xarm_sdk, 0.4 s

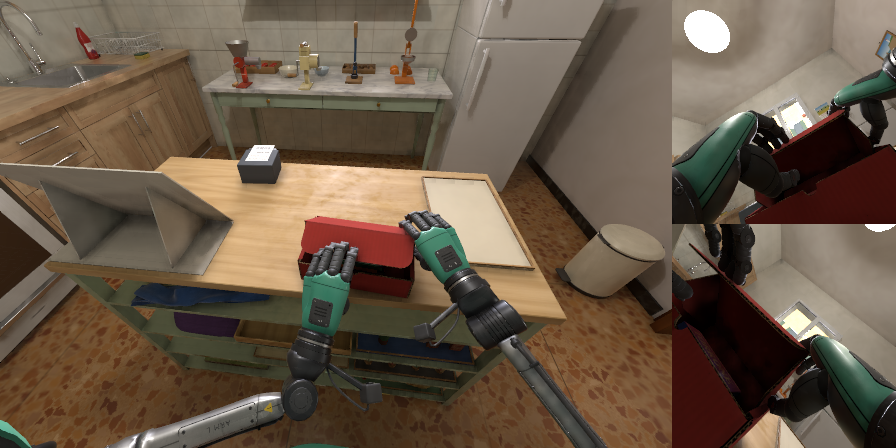R 521 -106 932, 82 23 -53, 40 43 81, 47, tips 15 17 124, 21 79 126, 4 79 125, -13 80 122, -27 82 109. L 427 19 944, 94 -21 -28, -28 4 -96, 41, tips 15 -20 124, 21 -76 125, 4 -75 124, -13 -75 121, -28 -74 109. Base. Head 6 39. Camera 123 9 1340, 72 8 -69, 11 -99 -1
right.set_servo_cartesian([521.0, -106.5, 932.2, 123.3, 15.0, 115.5])
right.set_gripper_position(418)
right.move_thumb(15.0, 16.8, 124.2)
right.move_index(20.8, 79.0, 125.7)
right.move_middle(3.7, 79.1, 125.3)
right.move_ring(-12.6, 80.0, 121.6)
right.move_little(-27.2, 82.3, 108.8)
left.set_servo_cartesian([426.9, 19.2, 944.4, -106.1, -1.2, -102.1])
left.set_gripper_position(361)
left.move_thumb(14.9, -19.8, 124.2)
left.move_index(21.1, -75.8, 125.0)
left.move_middle(3.6, -75.3, 124.4)
left.move_ring(-12.6, -74.7, 121.5)
left.move_little(-27.9, -74.5, 109.5)
base.move(0.0, 0.0, 0.0)
head.move(6.1, 38.6)

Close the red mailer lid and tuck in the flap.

right.set_servo_cartesian([521.6, -106.1, 930.9, 123.4, 15.0, 115.5])
right.set_gripper_position(446)
right.move_thumb(16.0, 13.9, 125.2)
right.move_middle(3.7, 78.4, 125.6)
left.set_servo_cartesian([419.3, 13.2, 934.4, -109.9, -0.9, -102.5])
left.set_gripper_position(626)
left.move_thumb(14.9, -3.8, 124.2)
left.move_index(21.2, -89.9, 125.2)
left.move_middle(3.9, -90.0, 125.0)
left.move_ring(-12.9, -90.2, 121.6)
left.move_little(-27.9, -91.1, 108.8)
head.move(6.0, 38.6)
